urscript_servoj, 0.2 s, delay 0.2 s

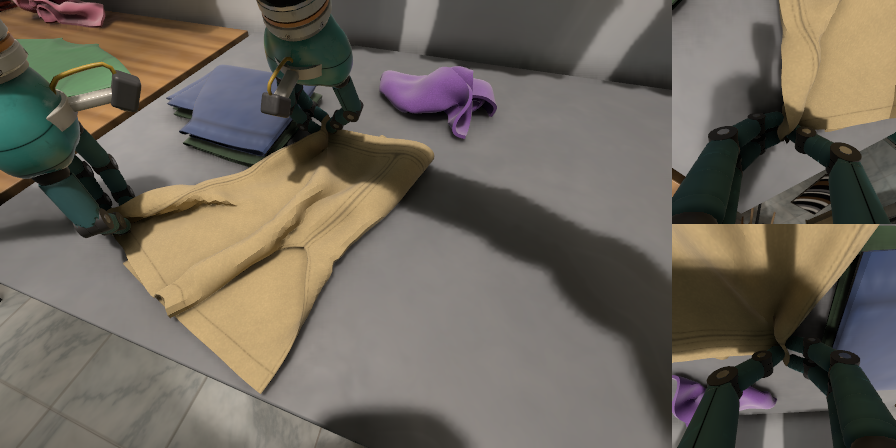R joints 94 -1 -92 58 66 -68 -3, 499 156 807, 37 0 -93, 2 100 0, 0, tips 0 -8 143, 12 9 145, -12 9 145. L joints 27 77 -44 133 -117 79 -70, 276 305 796, 0 0 -100, -65 -76 0, 0, tips 0 8 143, 12 -8 145, -12 -9 146. Torso joints 479. Base. Head 20 52. Camera 178 25 1025, 58 21 -79, 34 -94 0
servoj([1.6333, -0.0097, -1.6020, 1.0078, 1.1527, -1.1795, -0.0475]) # right
rq_move(255) # right
set_thumb([0.000, -0.008, 0.143]) # right
set_index([0.012, 0.009, 0.145]) # right
set_middle([-0.012, 0.009, 0.145]) # right
servoj([0.4749, 1.3508, -0.7601, 2.3238, -2.0380, 1.3871, -1.2291]) # left
rq_move(255) # left
set_thumb([0.000, 0.008, 0.143]) # left
set_index([0.012, -0.008, 0.145]) # left
set_middle([-0.012, -0.009, 0.146]) # left
set_torso([0.479])
set_base([0.000, 0.000, 0.0000])
set_head([0.3490, 0.9067])

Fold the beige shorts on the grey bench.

servoj([1.6602, 0.0320, -1.5782, 1.0628, 1.1649, -1.2072, -0.0504]) # right
set_thumb([0.000, -0.003, 0.141]) # right
set_index([0.012, 0.005, 0.144]) # right
set_middle([-0.012, 0.006, 0.144]) # right
servoj([0.5125, 1.3555, -0.7330, 2.3681, -1.9900, 1.4401, -1.1579]) # left
set_thumb([0.000, 0.003, 0.141]) # left
set_index([0.012, -0.005, 0.144]) # left
set_middle([-0.012, -0.004, 0.144]) # left
set_head([0.3472, 0.9066])
